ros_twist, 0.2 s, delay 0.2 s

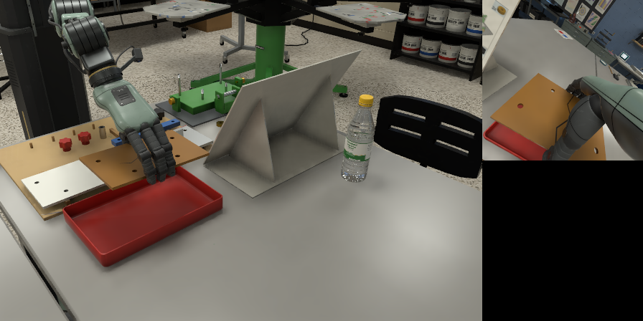R 765 -328 1044, 0 6 -100, 98 -21 -1, 115, tips 19 -17 144, 28 137 142, 5 135 144, -16 137 139. Base. Camera 1378 -847 1502, -50 70 -51, 81 59 1

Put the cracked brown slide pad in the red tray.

twist: {linear: {x: 0.004, y: -0.009, z: -0.008}, angular: {x: 0.00, y: 0.00, z: 0.00}}
gripper: {position: 0.115}
thumb: {thumb_x: 0.000, thumb_y: 0.000, thumb_z: 0.000}
index: {index_x: 0.000, index_y: 0.000, index_z: 0.000}
middle: {middle_x: 0.000, middle_y: 0.000, middle_z: 0.000}
ring: {ring_x: 0.000, ring_y: 0.000, ring_z: 0.000}
cmd_vel: {linear: {x: 0.000, y: 0.000}, angular: {z: 0.00}}
